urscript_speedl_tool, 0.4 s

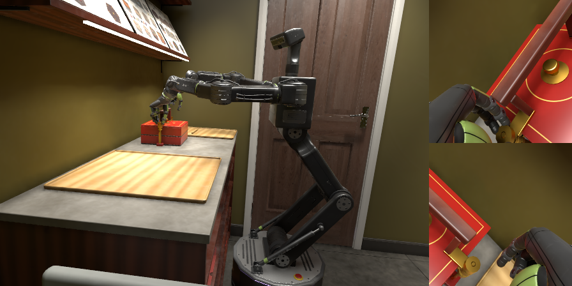R -240 163 1666, 0 100 0, -99 0 -10, 22, tips 15 21 124, 16 73 125, 6 43 74, -10 40 66, -21 39 59. L -271 206 1391, 0 100 0, 88 0 -47, 17, tips 15 -31 124, 23 -64 125, 5 -62 125, -10 -43 56, -22 -42 51. Base. Camera 1196, 1 22 98, 100 -4 0

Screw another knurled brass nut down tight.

speedl(in_tool([0.000, 0.000, 0.000, 0.00, 0.00, 0.00]), a=5) # right
rq_move(195) # right
set_thumb([0.000, 0.000, 0.000]) # right
set_index([0.000, 0.000, 0.000]) # right
set_middle([0.000, 0.000, 0.000]) # right
set_ring([0.000, 0.000, 0.000]) # right
set_little([0.000, 0.000, 0.000]) # right
speedl(in_tool([0.000, 0.000, 0.000, 0.00, 0.00, 0.00]), a=5) # left
rq_move(196) # left
set_thumb([-0.009, 0.075, 0.026]) # left
set_index([0.003, -0.042, 0.011]) # left
set_middle([-0.002, -0.037, 0.014]) # left
set_ring([0.000, 0.000, 0.000]) # left
set_little([0.000, 0.000, 0.000]) # left
set_base([0.000, 0.000, 0.000])
